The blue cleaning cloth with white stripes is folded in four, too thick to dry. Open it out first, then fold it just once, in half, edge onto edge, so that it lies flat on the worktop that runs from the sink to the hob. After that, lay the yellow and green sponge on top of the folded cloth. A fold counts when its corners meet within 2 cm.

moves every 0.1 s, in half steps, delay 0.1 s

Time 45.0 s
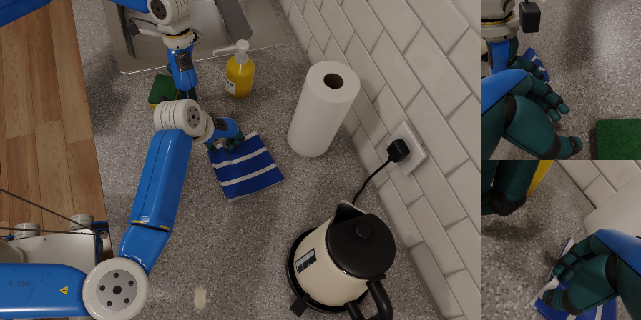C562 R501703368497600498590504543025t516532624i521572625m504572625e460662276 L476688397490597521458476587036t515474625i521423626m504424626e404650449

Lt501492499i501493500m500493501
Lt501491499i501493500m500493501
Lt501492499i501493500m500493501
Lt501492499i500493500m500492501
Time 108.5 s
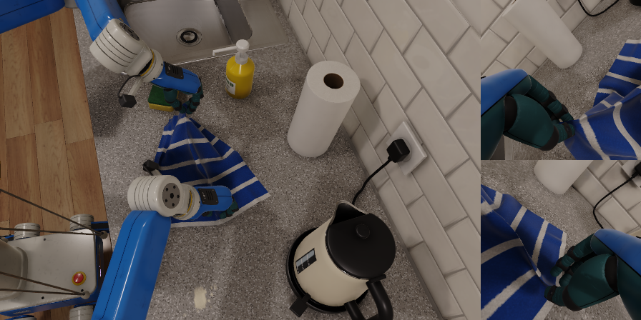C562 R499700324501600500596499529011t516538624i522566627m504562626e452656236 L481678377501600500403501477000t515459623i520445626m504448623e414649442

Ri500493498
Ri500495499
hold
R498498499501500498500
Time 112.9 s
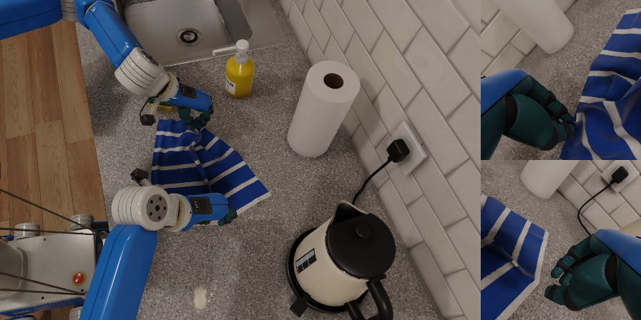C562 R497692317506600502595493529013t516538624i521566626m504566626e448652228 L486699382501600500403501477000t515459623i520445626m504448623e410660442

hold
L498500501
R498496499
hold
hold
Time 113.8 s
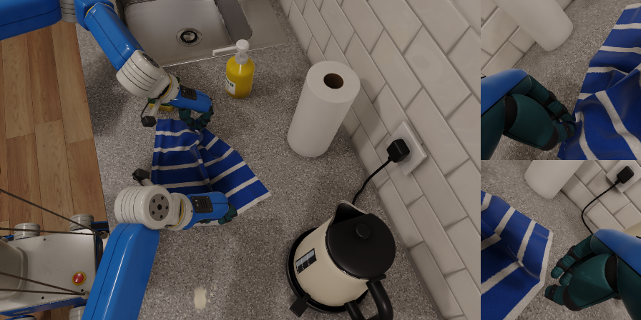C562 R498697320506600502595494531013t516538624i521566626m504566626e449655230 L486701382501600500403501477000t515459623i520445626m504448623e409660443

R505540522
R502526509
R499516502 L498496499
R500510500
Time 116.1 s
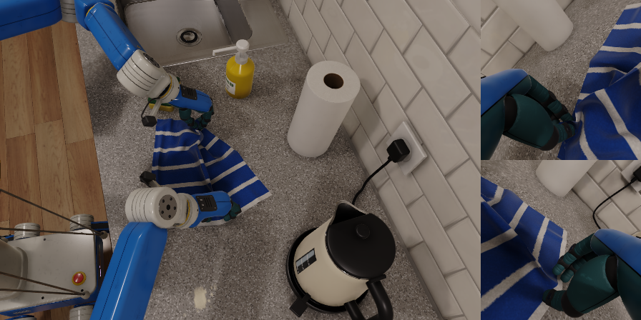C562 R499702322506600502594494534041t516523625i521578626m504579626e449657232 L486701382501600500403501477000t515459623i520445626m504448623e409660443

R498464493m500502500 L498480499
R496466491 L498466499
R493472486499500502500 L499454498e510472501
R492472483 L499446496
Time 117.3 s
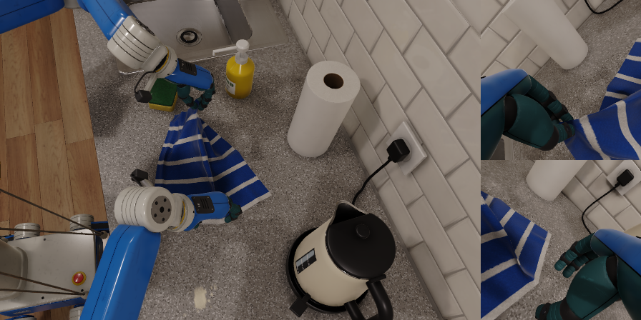C562 R497691317503600501594496534053t515513625i521581626m504581626e448650228 L487679381501600500403501477000t515459623i520445626m504448623e414649442

hold
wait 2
R499502510500502500500t500504500i500498500m500497500
R500510523500506500500t500506500i500495500m500495500
R502520540500508500500i500495500m500494500
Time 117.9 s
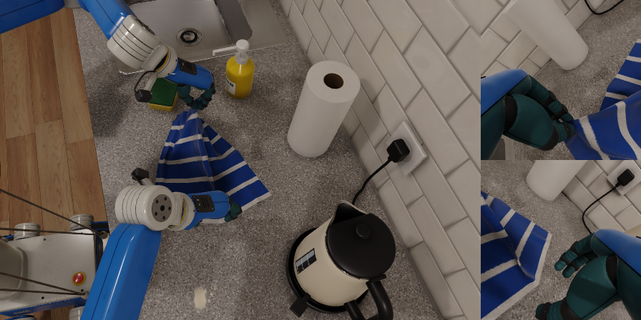C562 R498692319503600501595497532047t515516625i521579626m504578626e449651230 L487679381501600500403501477000t515459623i520445626m504448623e414649442

R501526550500510500500t500501500i500499500m500499500
R502528548500510500500t500507499i500496499m500498499
R499528541500508500500t500500499i500499500m500499500
R497528528t500506499i500495500m500497500
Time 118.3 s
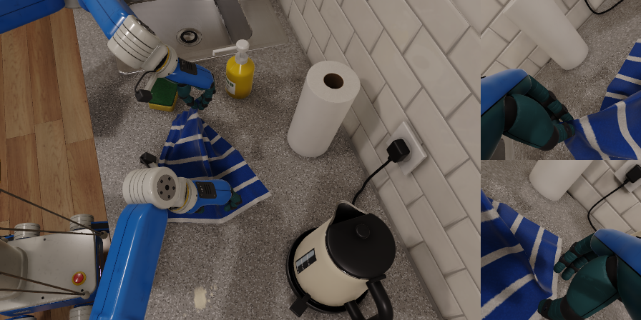C562 R498698328503600501597497526038t516522624i521574625m504575625e454656239 L487679382501600500403501477000t515459623i520445626m504448623e414649442

R495528517t500498500i500499500m500499500
R496524507500500500500
R497520503i500501500
R498516501
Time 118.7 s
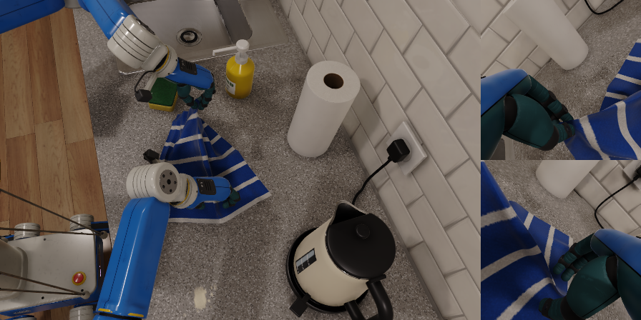C562 R498703331503600501597497525038t515520624i521573625m504574625e454659242 L487679381501600500403501477000t515459623i520445626m504448623e414649442

R498512501
hold
hold
hold
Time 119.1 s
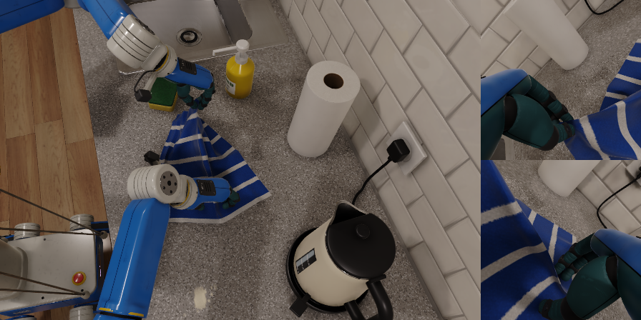C562 R498704331503600501597497525039t515520624i521573625m504574625e454659242 L487679381501600500403501477000t515459623i520445626m504448623e414649442

Rt501504500i500494500m500495500
Rt501511501i500494501m500493501
Ri500494501m500493501
R499504498i500494500m500494500
hold
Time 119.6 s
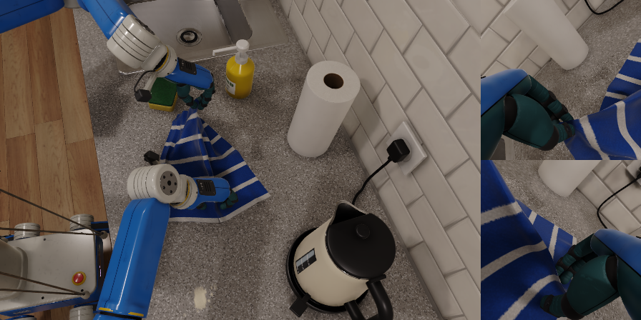C562 R498704331503600501597497525026t515527625i521568626m504568626e454659242 L487679381501600500403501477000t515459623i520445626m504448623e414649442

Rt501503499
Rt501505499
Rt501504499
Rt500501500
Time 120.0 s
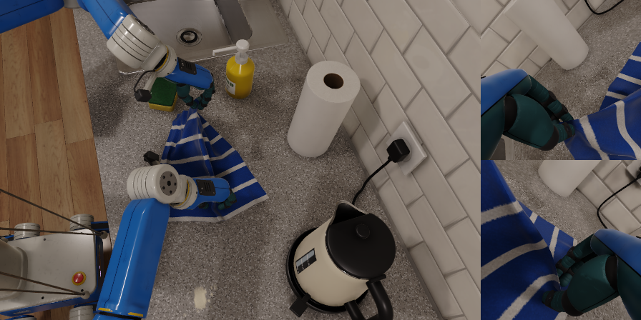C562 R498704331503600501597497525017t516532624i521564626m504564626e454659242 L487679381501600500403501477000t515459623i520445626m504448623e414649442

Rt500499501
hold
Rt500498501
Rt500496500
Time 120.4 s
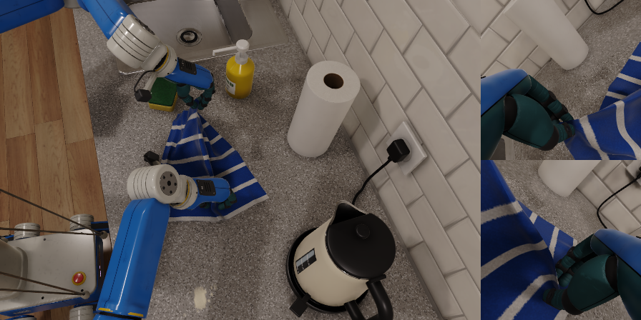C562 R498704331503600501597497525016t516533624i521563626m504564626e454659242 L487679381501600500403501477000t515459623i520445626m504448623e414649442

Rt499494500
Rt500503500i500494500m500493500
Rt500505501
Rt500508501i500495500
Rt500509499
Rt501512498
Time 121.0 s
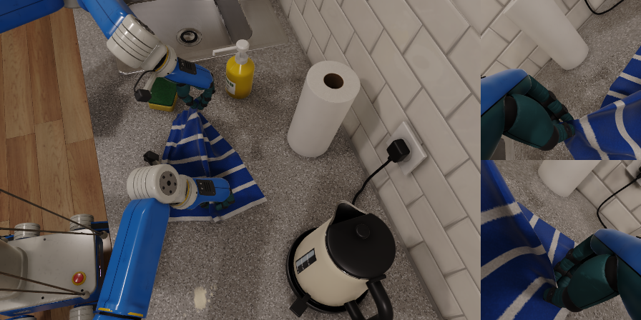C562 R498704331503600501597497525007t516536625i521558626m504558626e454659242 L487679381501600500403501477000t515459623i520445626m504448623e414649442

Rt501504499
Rt501498500
Rt500496500
Rt500496500
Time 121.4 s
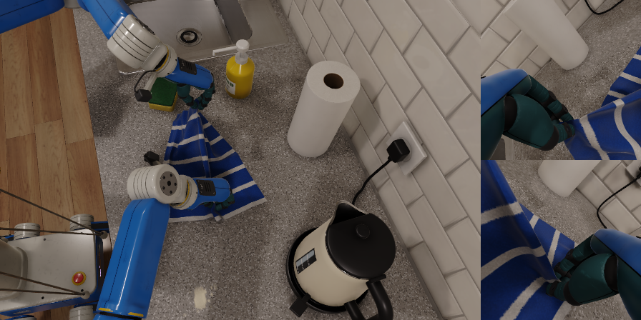C562 R498705331503600501597497525000t517542624i521558626m504557625e454659242 L487679381501600500403501477000t515459623i520445626m504448623e414649442

hold
hold
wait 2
R497500497t499503501i500494500m500495500
R497498497
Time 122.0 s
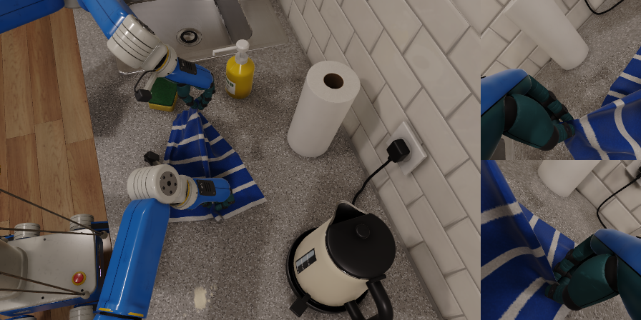C562 R498704331503600501597497525002t516540624i521556626m504556625e454659242 L487679382501600500403501477000t515459623i520445626m504448623e414649442

Rt499504500i500492499m500495500
Rt499506500i500492498m500494500
Rt499505499m500494499
R499500498t500507497i499493497m500497498
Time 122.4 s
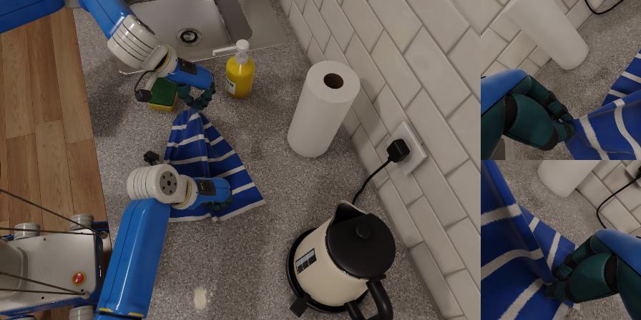C562 R498704331503600501597497525000t516540626i522552626m504551627e454659242 L487679381501600500403501477000t515459623i520445626m504448623e414649442

R499496498t501519494i498486495m500493497e499504502 L498496499
R497486495t502528489i497481492m500490495e499502502
R496472493t502530488i496480491 L496494499
R496458491500502500500 L495492497
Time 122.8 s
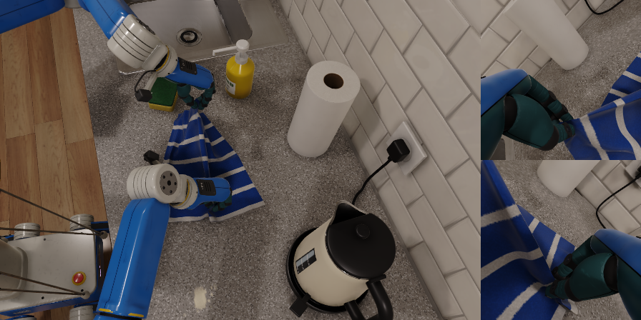C562 R498703330502600501597497525000t515540626i522551626m503549626e454659242 L487679382501600500403501477000t515459623i520445626m504448623e414649442

R497446489t503530488 L495490497
R495444488 L495490497
R495444488500502500500 L495490497
R494448490t503530488m503491496 L493488496
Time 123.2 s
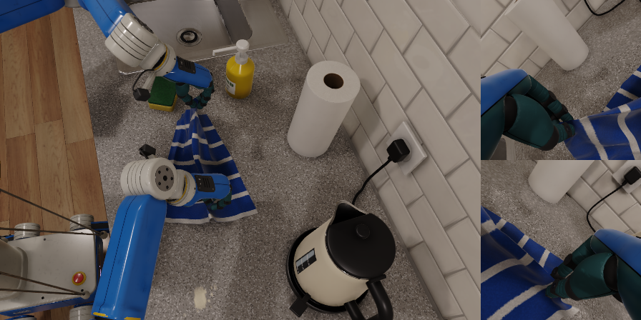C562 R497693328503600501597497524000t515541626i523551626m502548625e454655240 L486678381501600500403501477000t515459623i520445626m504448623e414649442

R488450491499502502500 L487484494
R480448489499502502500m502491495 L481480495
R472448488500504500500 L473474493
R466446487 L465470491
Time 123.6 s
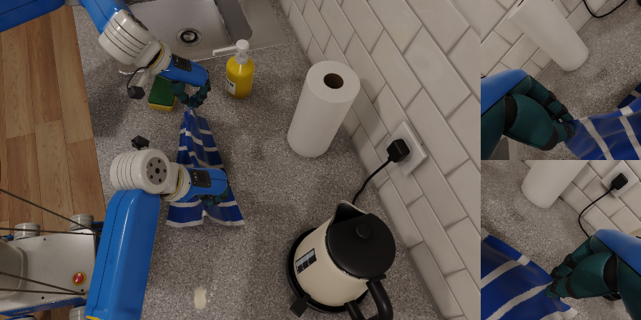C562 R494682326502600501597498522000t516541626i523552626m503548626e455648238 L483674380501600500403501477000t515459623i520445626m504448623e414647442

R462448486498502501500 L462468488
R462450486498502501500 L462468488
R464456486 L463470490
R468462489 L467472491
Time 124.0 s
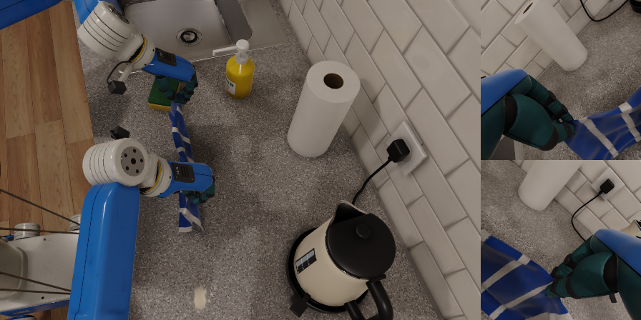C562 R487673323502600500598498521000t516541626i523552626m503548626e454643236 L476668378502600500403502477000t515459623i520445626m504448623e413645443

R475472493 L475478493
R483480495 L483484495
R491490496 L490490497
Re501506504
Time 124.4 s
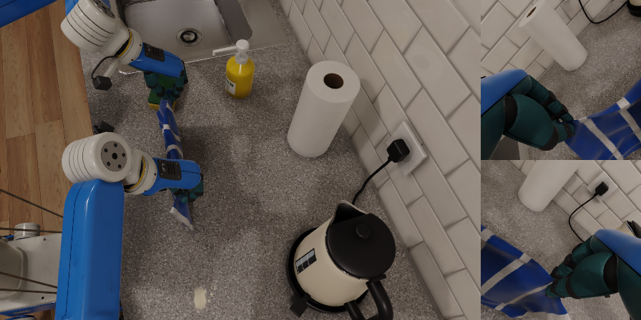C562 R484669322502600500598498521000t516541626i523552626m503548626e454641235 L472665377501600500403501477000t515459623i520445626m504448623e413643443

hold
hold
R498496499500502500500
hold
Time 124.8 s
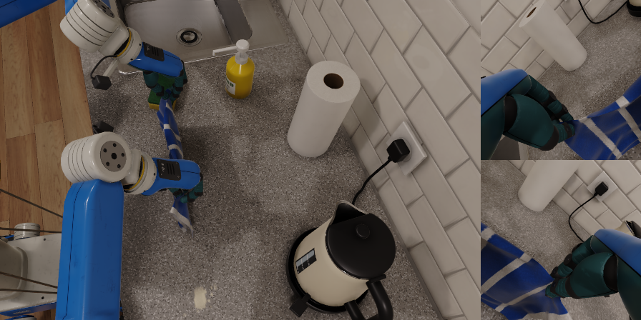C562 R484669322501600500598499520000t516541626i523552626m503548626e454641236 L472665377501600500403501477000t515459623i520445626m504448623e413643443

hold
hold
hold
hold
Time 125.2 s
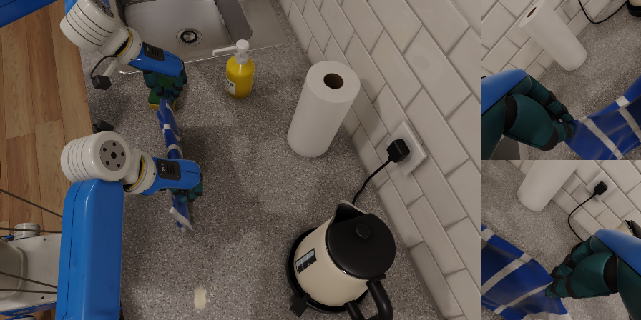C562 R484669322501600500598499520000t516541626i523552626m503548626e454641236 L472665377501600500403501477000t515459623i520445626m504448623e413643443

R502492501 L502498501
R510486503 L508498502
R517480505 L517500505
R525478507 L525500507
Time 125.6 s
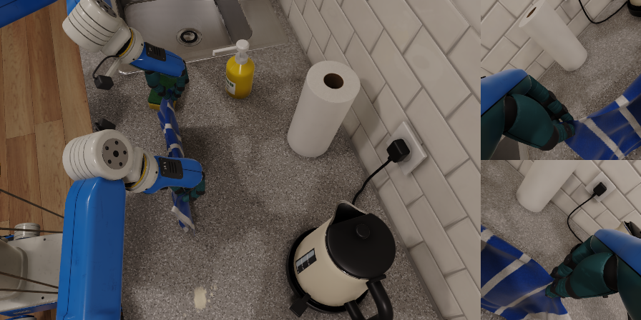C562 R486667322501600500598499520000t516541626i523552626m503548626e454640237 L474665377501600500403501477000t515459623i520445626m504448623e414643443

R529482508 L531500506
R535488507 L535500507e508494494
R545494510 L543500509
R555496512 L555500512
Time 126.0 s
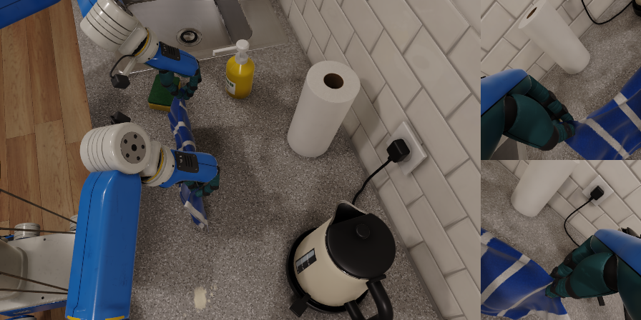C562 R493664324501600500598499520000t516541626i523552626m503548626e456639239 L482666379501600500403501477000t515459623i520445626m504448623e415642442

R565498513 L565500513
R571498514 L571502514
R575498516 L575502516
R573498515 L572500517
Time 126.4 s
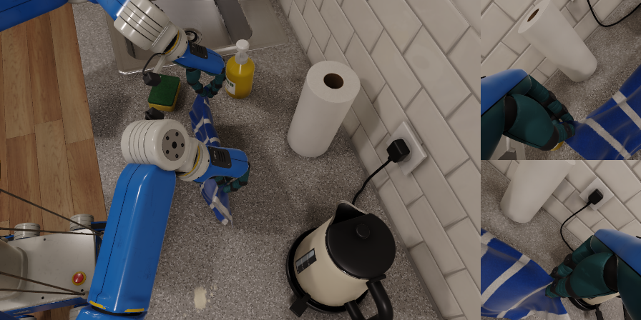C562 R506665327501600500598499520000t516541626i523552626m503548626e458639243 L494667381500600500403500477000t515459623i520445626m504448623e418643439

R567498513 L564498515
R557496513 L555498512
R541496509 L541498509
R526496505 L528498505
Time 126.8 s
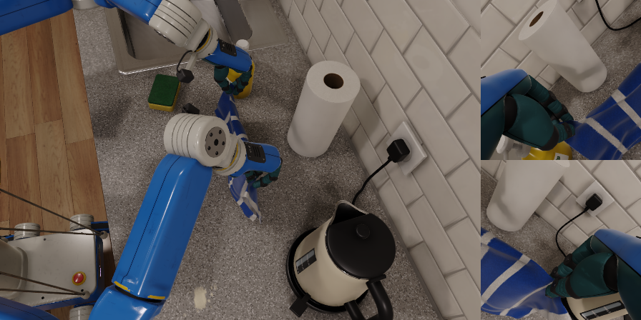C562 R520665330501600500598499520000t516541626i523552626m503548626e460638251 L508667384501600500403501477000t515459623i520445626m504448623e424643433

R510496503 L512498503
hold
hold
hold
